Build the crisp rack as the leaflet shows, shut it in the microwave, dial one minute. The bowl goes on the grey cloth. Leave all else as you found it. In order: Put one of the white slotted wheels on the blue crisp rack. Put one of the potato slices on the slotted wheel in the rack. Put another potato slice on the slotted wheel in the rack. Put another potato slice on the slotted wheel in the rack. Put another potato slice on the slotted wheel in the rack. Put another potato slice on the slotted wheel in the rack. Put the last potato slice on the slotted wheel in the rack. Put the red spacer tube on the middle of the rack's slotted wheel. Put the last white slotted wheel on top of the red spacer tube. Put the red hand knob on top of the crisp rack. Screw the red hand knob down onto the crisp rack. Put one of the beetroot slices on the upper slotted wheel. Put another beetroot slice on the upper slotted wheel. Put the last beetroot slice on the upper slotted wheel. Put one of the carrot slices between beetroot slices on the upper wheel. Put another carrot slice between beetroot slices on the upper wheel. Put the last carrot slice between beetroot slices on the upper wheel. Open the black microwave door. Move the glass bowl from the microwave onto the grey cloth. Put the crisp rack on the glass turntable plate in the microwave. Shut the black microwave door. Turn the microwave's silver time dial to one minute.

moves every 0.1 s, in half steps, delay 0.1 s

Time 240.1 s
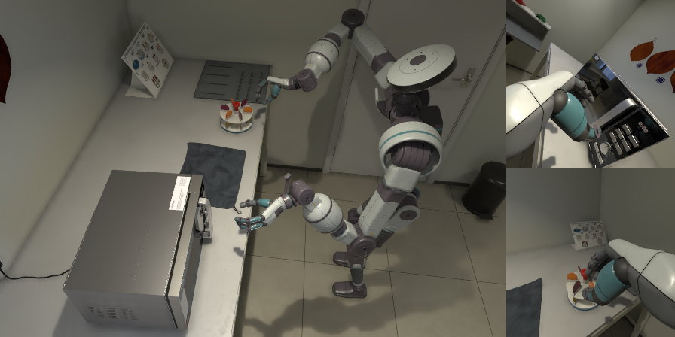C547 R515806654442580481441476577030t521533653i534584655m509584655e630744731 L492813480405526517517501598056t521480653i534404654m509404654e627885495

B500516509
B499519511
B500522512
B500525513
B500528515
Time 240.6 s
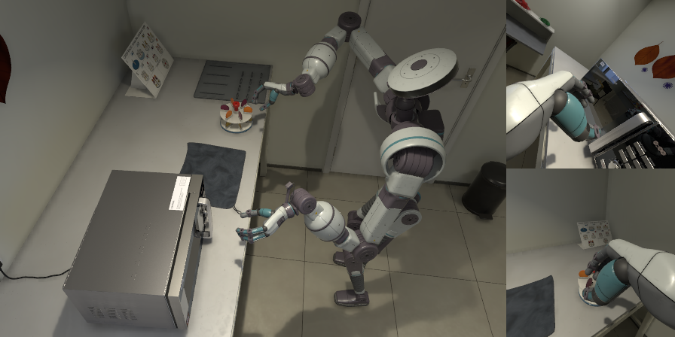C547 R511805639443579479438476575030t521533653i534584655m509584655e622744719 L494813464404526513514500599056t521480653i534404654m509404654e628885484

B500530517
B500533519
B500535520
B500537521
B500538521
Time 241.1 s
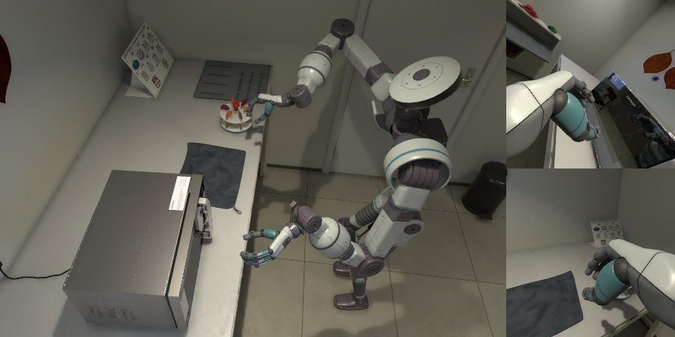C547 R504805611445580475434476571030t521533653i534584655m509584655e609744698 L499813436404526507507500600056t521480653i534404654m509404654e631885464

B500539522
B500540522
B501541523
B501541523
B500541523
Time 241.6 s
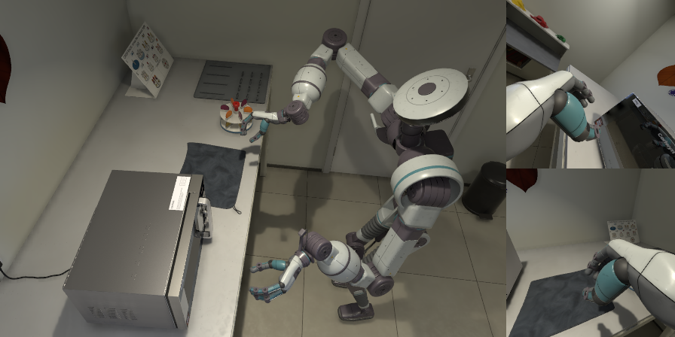C547 R498805577447579471428476565030t521533653i534584655m509584655e596744672 L507813402403526499499500600056t521480653i534404654m509404654e637885440

B500540523
B500539523
B500538522
R500500502 B500538521
B500536520
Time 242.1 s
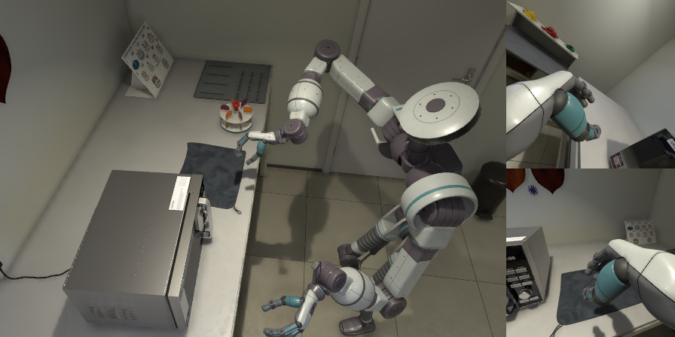C547 R494805543449580467423476559030t521533653i534584655m509584655e584744645 L517813369404526491491500600056t521480653i534404654m509404654e644885418

B500534519
B500531517
B500529516
B500526514
B501523513
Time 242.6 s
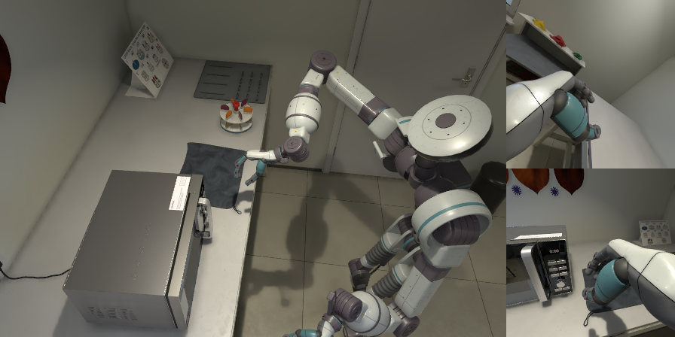C547 R494805517451580464420476555030t521533653i534584655m509584655e579744628 L527813345404526486485500599056t521480653i534404654m509404654e650885403

B501519511
B500516510
B500513507
B500510505
B500506503
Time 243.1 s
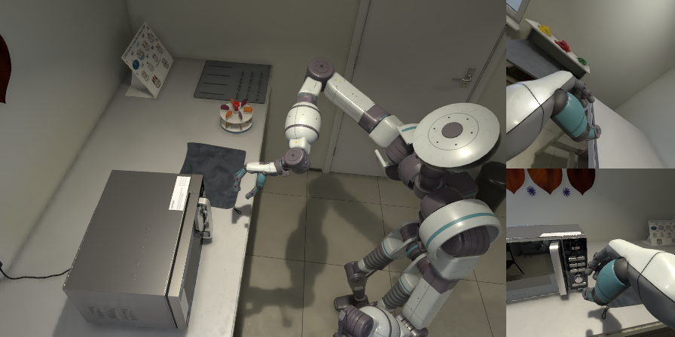C547 R494805500453580462418476551030t521533653i534584655m509584655e574744613 L534813329405526482481500598056t521480653i534404654m509404654e655885392

hold
hold
hold
hold
hold
